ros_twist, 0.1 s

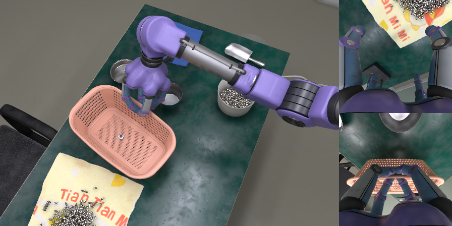R 688 -375 129, 14 33 -93, -39 88 25, 3, tips 0 -11 177, 11 -1 177, -1 12 177, -12 1 177. L 736 258 142, 0 0 -100, 0 -100 0, 195, tips 0 110 179, 110 0 179, 0 -110 179, -110 0 179. Camera 470 83 1044, 13 -45 -89, -97 -25 -1

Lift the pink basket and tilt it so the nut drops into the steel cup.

right_twist: {linear: {x: 0.001, y: -0.005, z: 0.102}, angular: {x: 0.00, y: 0.00, z: 0.00}}
right_gripper: {position: 0.000}
right_thumb: {thumb_x: 0.000, thumb_y: 0.000, thumb_z: 0.000}
right_index: {index_x: 0.000, index_y: 0.000, index_z: 0.000}
right_middle: {middle_x: 0.000, middle_y: 0.000, middle_z: 0.000}
right_ring: {ring_x: 0.000, ring_y: 0.000, ring_z: 0.000}
left_twist: {linear: {x: 0.000, y: 0.000, z: 0.000}, angular: {x: 0.00, y: 0.00, z: 0.00}}
left_gripper: {position: 0.195}
left_thumb: {thumb_x: 0.000, thumb_y: 0.000, thumb_z: 0.000}
left_index: {index_x: 0.000, index_y: 0.000, index_z: 0.000}
left_middle: {middle_x: 0.000, middle_y: 0.000, middle_z: 0.000}
left_ring: {ring_x: 0.000, ring_y: 0.000, ring_z: 0.000}
